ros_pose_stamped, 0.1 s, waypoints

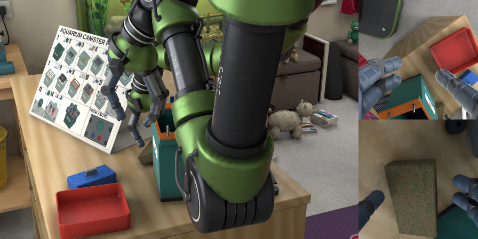R 639 -341 47, -28 -8 -96, -92 -26 29, 81, tips 0 -50 145, 12 48 147, -12 49 147. L 432 -1 291, 0 0 -100, 98 21 0, 40, tips 0 30 146, 12 -28 146, -12 -28 147. Base. Camera -134 695 672, 51 -76 -40, -83 -55 -2
right_pose: {position: {x: 0.6393, y: -0.3407, z: 0.0469}, orientation: {x: 0.789, y: -0.596, z: -0.088, w: 0.120}}
right_gripper: {position: 0.0812}
right_thumb: {thumb_x: 0.0000, thumb_y: -0.0497, thumb_z: 0.1454}
right_index: {index_x: 0.0115, index_y: 0.0484, index_z: 0.1467}
right_middle: {middle_x: -0.0115, middle_y: 0.0488, middle_z: 0.1466}
left_pose: {position: {x: 0.4321, y: -0.0007, z: 0.2906}, orientation: {x: 0.627, y: 0.779, z: 0.003, w: 0.001}}
left_gripper: {position: 0.0401}
left_thumb: {thumb_x: 0.0000, thumb_y: 0.0295, thumb_z: 0.1458}
left_index: {index_x: 0.0115, index_y: -0.0276, index_z: 0.1465}
left_middle: {middle_x: -0.0115, middle_y: -0.0277, middle_z: 0.1466}
base: {forward: 0.0000, left: 0.0000, turn_left: 0.000}

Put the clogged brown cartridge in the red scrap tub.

right_pose: {position: {x: 0.6401, y: -0.3386, z: 0.0355}, orientation: {x: 0.791, y: -0.595, z: -0.087, w: 0.118}}
right_gripper: {position: 0.0813}
right_thumb: {thumb_x: 0.0000, thumb_y: -0.0494, thumb_z: 0.1454}
right_index: {index_x: 0.0115, index_y: 0.0482, index_z: 0.1469}
right_middle: {middle_x: -0.0115, middle_y: 0.0494, middle_z: 0.1469}
left_pose: {position: {x: 0.4322, y: -0.0003, z: 0.2905}, orientation: {x: 0.627, y: 0.779, z: 0.002, w: 0.001}}
left_gripper: {position: 0.0407}
left_thumb: {thumb_x: 0.0000, thumb_y: 0.0299, thumb_z: 0.1456}
left_index: {index_x: 0.0115, index_y: -0.0284, index_z: 0.1465}
left_middle: {middle_x: -0.0115, middle_y: -0.0274, middle_z: 0.1456}
base: {forward: 0.0005, left: 0.0004, turn_left: 0.000}
